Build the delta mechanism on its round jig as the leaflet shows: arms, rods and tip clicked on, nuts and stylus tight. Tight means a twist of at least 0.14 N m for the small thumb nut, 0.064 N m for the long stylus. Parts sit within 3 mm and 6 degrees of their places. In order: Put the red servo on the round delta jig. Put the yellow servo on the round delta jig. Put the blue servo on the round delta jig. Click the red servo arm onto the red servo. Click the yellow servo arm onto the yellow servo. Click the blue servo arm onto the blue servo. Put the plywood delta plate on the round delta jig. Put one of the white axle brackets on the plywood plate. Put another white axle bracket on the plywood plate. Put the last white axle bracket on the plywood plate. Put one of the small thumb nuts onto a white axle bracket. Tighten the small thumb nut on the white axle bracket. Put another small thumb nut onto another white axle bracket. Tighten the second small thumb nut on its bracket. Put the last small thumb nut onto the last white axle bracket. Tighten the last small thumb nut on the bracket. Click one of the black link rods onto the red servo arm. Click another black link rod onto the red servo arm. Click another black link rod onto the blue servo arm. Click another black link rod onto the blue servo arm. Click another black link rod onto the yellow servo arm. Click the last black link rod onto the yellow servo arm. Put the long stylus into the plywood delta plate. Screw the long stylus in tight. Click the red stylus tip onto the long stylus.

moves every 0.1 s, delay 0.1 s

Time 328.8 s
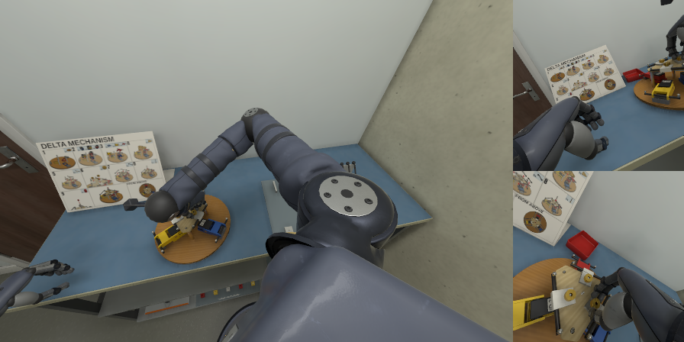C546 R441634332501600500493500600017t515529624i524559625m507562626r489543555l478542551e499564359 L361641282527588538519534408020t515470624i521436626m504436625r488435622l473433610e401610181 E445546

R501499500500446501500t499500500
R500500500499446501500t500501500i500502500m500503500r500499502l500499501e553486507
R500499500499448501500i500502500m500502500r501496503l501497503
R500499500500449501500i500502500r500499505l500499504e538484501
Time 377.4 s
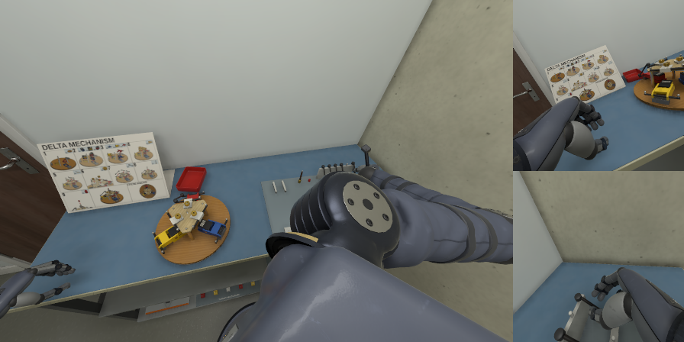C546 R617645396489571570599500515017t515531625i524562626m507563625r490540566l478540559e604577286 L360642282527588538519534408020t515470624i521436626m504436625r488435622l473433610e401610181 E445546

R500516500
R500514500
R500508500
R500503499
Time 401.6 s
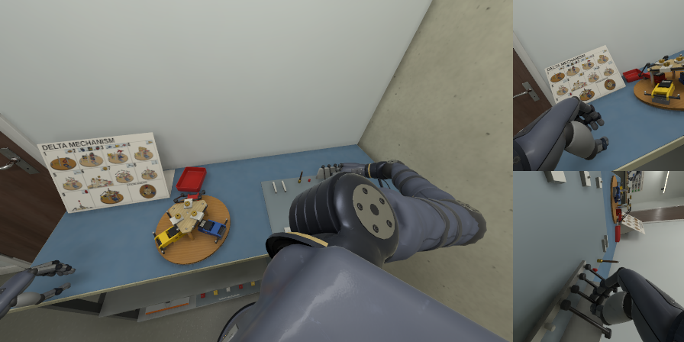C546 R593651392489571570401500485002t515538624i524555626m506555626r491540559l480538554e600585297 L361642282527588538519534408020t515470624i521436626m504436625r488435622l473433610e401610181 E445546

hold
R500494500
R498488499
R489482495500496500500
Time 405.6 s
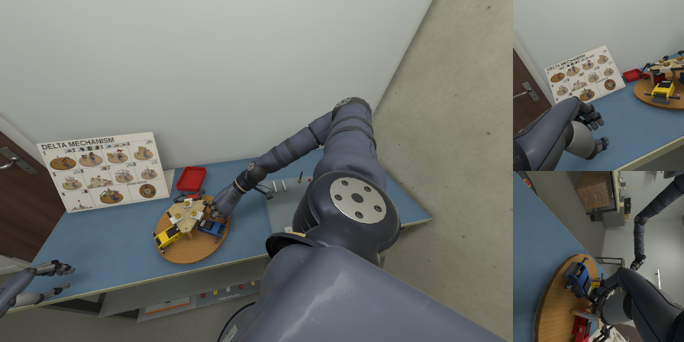C546 R459642338434572523467501406002t515538624i524555626m506555626r491540559l480538554e558557357 L361642282527588538519534408020t515470624i521436626m504436625r488435622l473433610e401610181 E445546

R500504500e499503500
Re500502500
hold
hold
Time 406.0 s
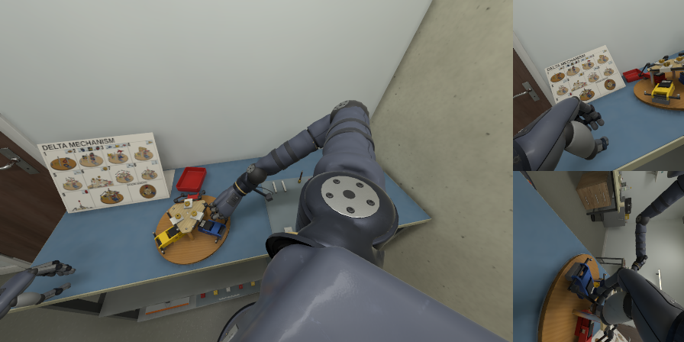C546 R459644338435572523467501406002t515538624i524555626m506555626r491540559l480538554e558558357 L361642282527588538519534408020t515470624i521436626m504436625r488435622l473433610e401610181 E445546

Rt500505498i499498499m500497499
Rt500501500i500499500m500499500
Rt500499500i500502500m500502500
Rt500497500i500503500m500503500
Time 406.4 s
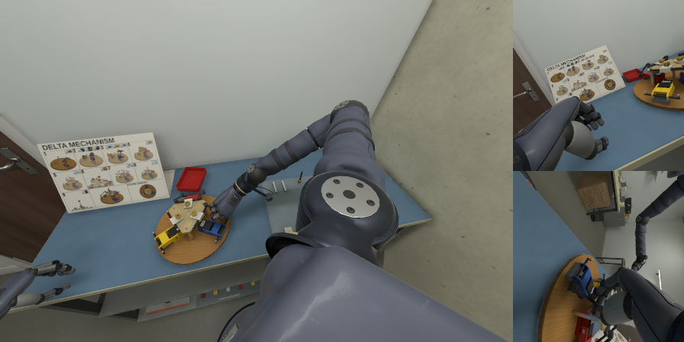C546 R459644338435572523467501406004t515537625i524555627m507555626r491540559l480538554e558558357 L361642282527588538519534408020t515470624i521436626m504436625r488435622l473433610e401610181 E445546

Rt500497500i500505500m500504500
Rt500495500i500507500m500505500r500500502l500500501
Rt500498500i500504500m500503500r500500503l500500502
Ri500502499r500499503l499501504
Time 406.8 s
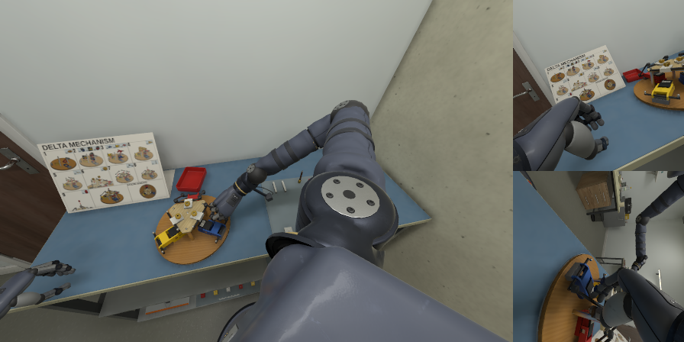C546 R459644338435572523467501406013t515533625i524561626m507560626r491540560l479538554e558558357 L361642282527588538519534408020t515470624i521436626m504436625r488435622l473433610e401610181 E445546

Ri500499499l500500503
Rr500500502l500500503
R501497499r500500502
R502493498
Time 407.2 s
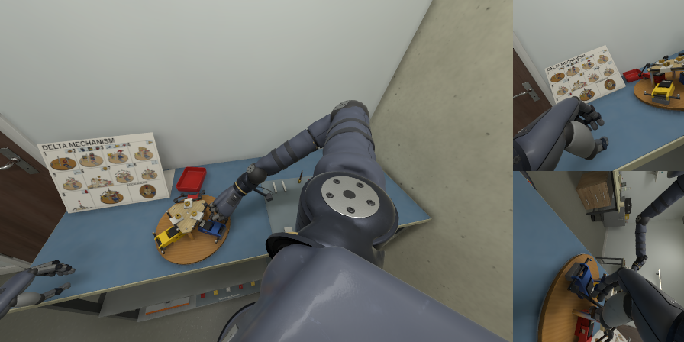C546 R459644338435572523467501406013t515533624i524561625m507561626r491539563l479539558e558558357 L361642282527588538519534408020t515470624i521436626m504436625r488435622l473433610e401610181 E445546

R503490498r499500502l500500501
R504490498
R503493498
R501497499r500501501
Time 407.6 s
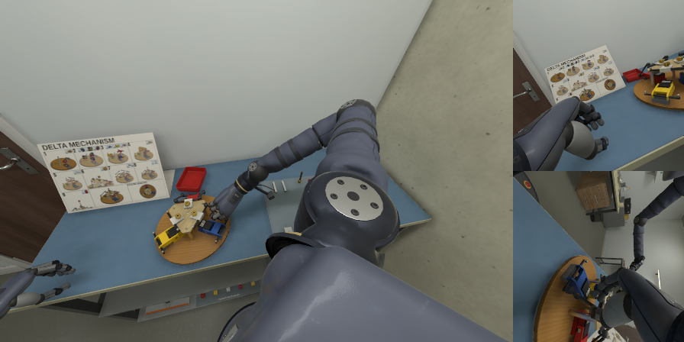C546 R460640337434572523467501406013t515533624i524561625m507561626r490539565l479539559e561557356 L360642282527588538519534408020t515470624i521436626m504436625r488435622l473433610e401610181 E445546

R500499500r500501501e503502497
hold
hold
hold
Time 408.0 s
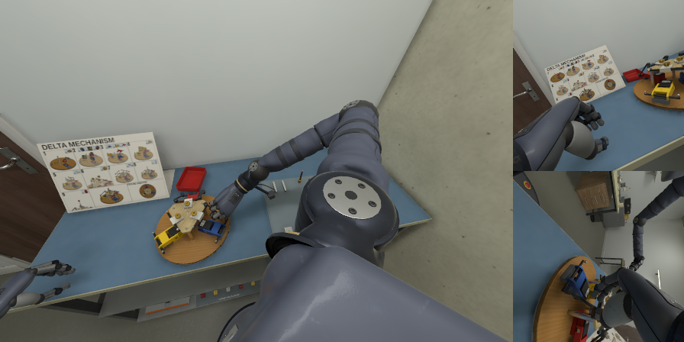C546 R460639337435572523467501406013t515533624i524561625m507561626r490540566l479539559e562557355 L361642282527588538519534408020t515470624i521436626m504436625r488435622l473433610e401610181 E445546

R501501500499501500500t500505500i500495500m500494500
R501502500
R500502500t500505500i500494500m500494499
R500502500t500505500i500494500m500494499
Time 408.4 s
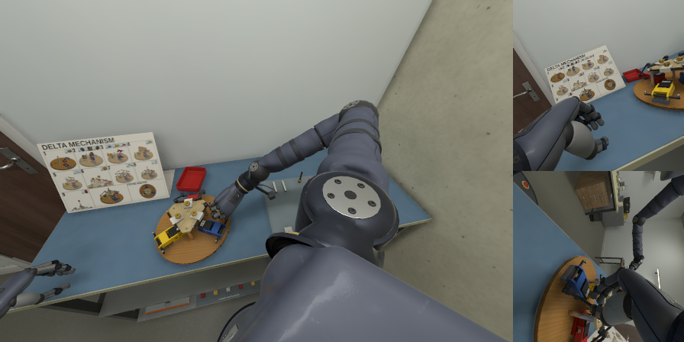C546 R461640337435572523466500406005t515537625i524557626m507556626r490540566l479539559e562558355 L361642282527588538519534408020t515470624i521436626m504436625r488435622l473433610e401610181 E445546

R500502500t500505500i500494500
Rt500505500
R500501500t500504499i499496499m499498500e501503499
R500502500t501509497i498495498m499495498r500500498l500501498e500503499
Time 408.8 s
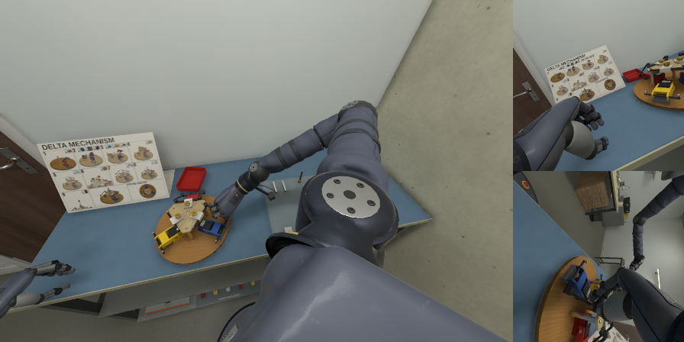C546 R461640337435572523466500406000t515541625i524551626m507552625r490540566l479539559e562558355 L361642282527588538519534408020t515470624i521436626m504436625r488435622l473433610e401610181 E445546

R500503500500500499500t501506498i499497499m499496499r500500497l501501497e499502499
R499502500t501504499m500497499r500500497
R499505500m500498499r500500497l501500498
R499506500i499498499r500501498l500501499
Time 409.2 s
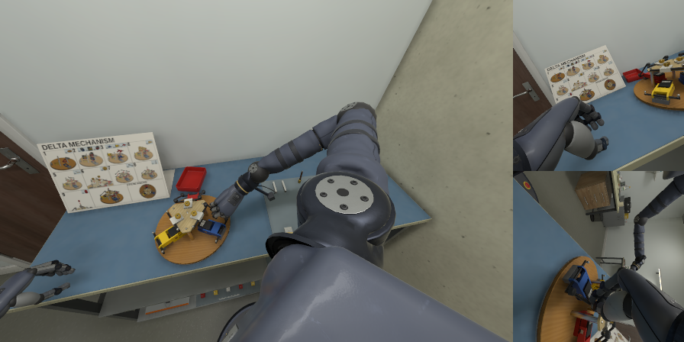C546 R460641337435573523466500406000t515542625i524550626m506550626r490540563l479540557e562559355 L360642282527588538519534408020t515470624i521436626m504436625r488435622l473433610e401610181 E445546

R499507500t501505498r500501499
R499508500t501508497i499496498m500496498r500501499
R499510500i499496499r500501499l500500499
R497512501r500501498
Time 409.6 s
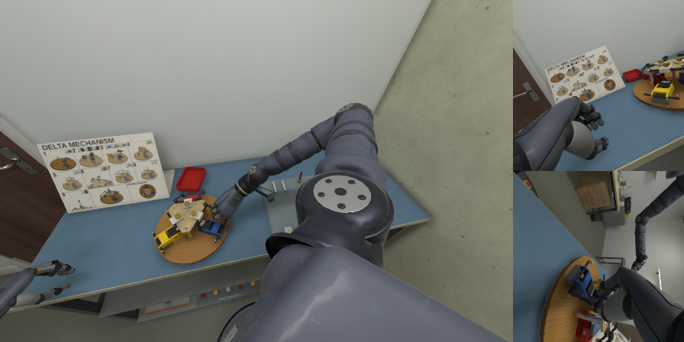C545 R460644337435572524466500406000t512541624i523549625m506550625r490541561l479540556e560560356 L360641282527588538519534408020t515470624i521436626m504436625r488435622l473433610e400610181 E445546

R497512501l500500498e496509500
R496512502
hold
R494511502 L497502501
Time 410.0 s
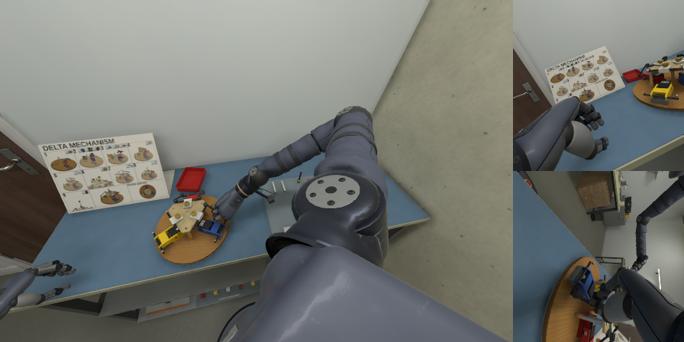C545 R460645338434572524466501406000t510541624i523547625m507551625r490542560l478540554e560562356 L360642282526588538519534408020t515470624i521436626m504436625r488435622l473433610e400610182 E445546

hold
hold
R496503502 L497502503
R497495502
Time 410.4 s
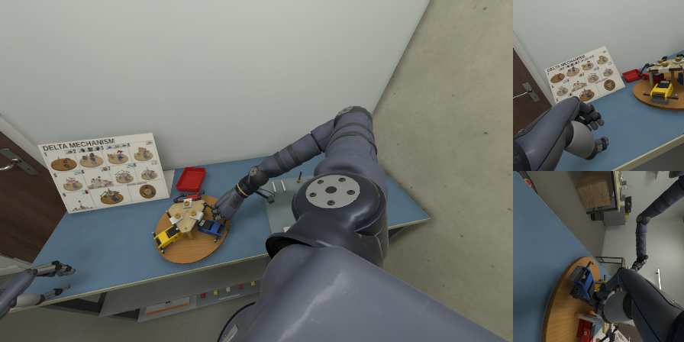C545 R460645337434572524466501406000t510541624i523547625m507551625r490542560l478540554e560562356 L360642282526588538519534408020t515470624i521436626m504436625r488435622l473433610e400610182 E445546

R498488501
R500483500
R501487499t502507498i500499499m499497498
Rt502508498m499496498
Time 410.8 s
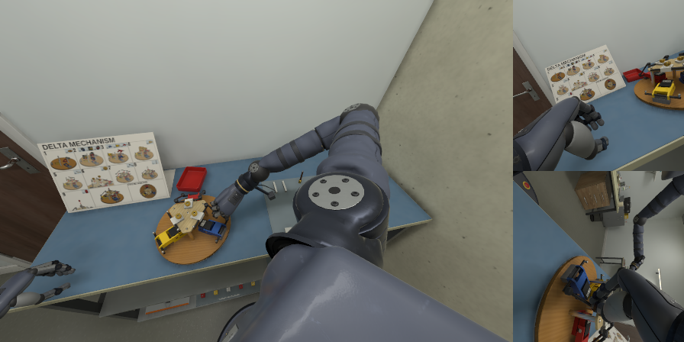C546 R461639337435573523466500406000t514542624i523548625m507551625r490542560l478540554e564559354 L361642282527588538519534408020t515470624i521436626m504436625r488435622l473433610e401610181 E445546

R500499500t502509497i499498499r500500499 L501500501
Rt502510497i499497499m500495498r500501498l500501499
R499500500r500501497l500501498 L500501500
Rt502509497
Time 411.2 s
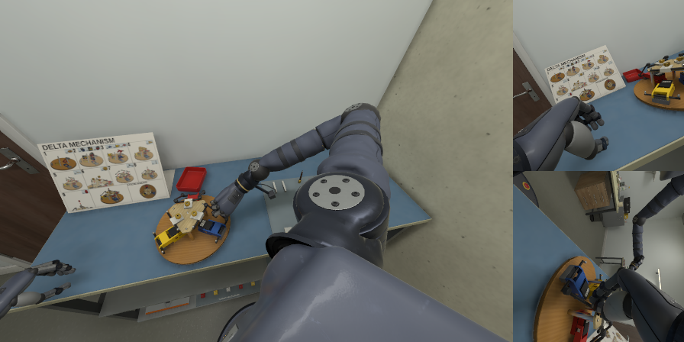C546 R461639337435573523466500406000t514543624i524549625m506551626r490542558l478541553e564559354 L361642282527589538519534408020t515470624i521436626m504436625r488435622l473433610e401610181 E445546

Rt502507498i499497499m499495498
Rt501502500i499500500m499497499r500499501l501500501
Rt501501499m499498499r500499503l501499503
Ri500500499r500499504l501499504
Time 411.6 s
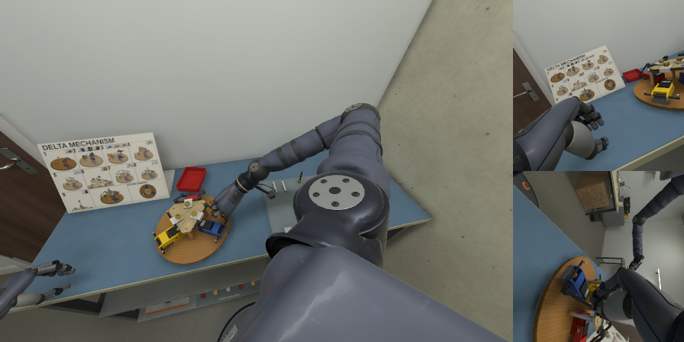C546 R461639337435573523466500406000t514542625i523550625m506551626r490542557l478541552e564559354 L361642282527588538519534408020t515470624i521436626m504436625r488435622l473433610e401610181 E445546

Rr500499504l500499503
Rt502504499i500499500m500498499
Ri500499500r500500501
R505496501500501500500t501503500i499500500m500499499
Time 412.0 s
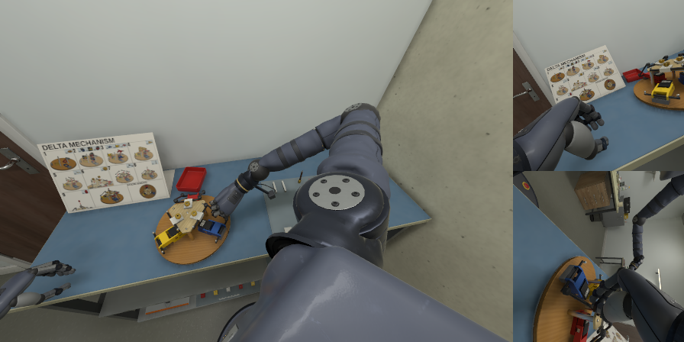C546 R461639337435573523466500406000t514542624i524550626m506551626r490541562l478540556e564559354 L361642282527588538519534408020t515470624i521436626m504436625r488435622l473433610e401610181 E445546

R511489504499503501500t501497500i501505500m501504499r500500502l500500501
R524486510499506501500t501491500i500509500m501510500l501499503
R538489515499508501500t501489500i501508500m500510500
R547494518499509501500i500508500r500500502l501499503
